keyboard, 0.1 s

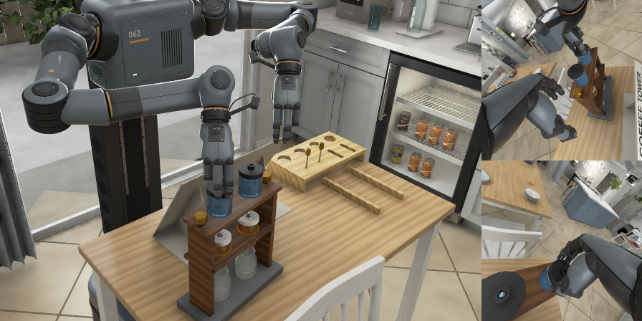R -19 585 884, 1 100 -1, 4 -1 -100, 49, tips 14 13 123, 26 76 124, 6 81 124, -14 43 56. L 116 547 1087, 0 100 0, 0 0 100, 73, tips 17 -2 123, 28 -91 124, 6 -91 124, -13 -40 66. Base. Camera 937, 2 51 86, 100 -3 0

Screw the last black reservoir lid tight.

R> e2 x15
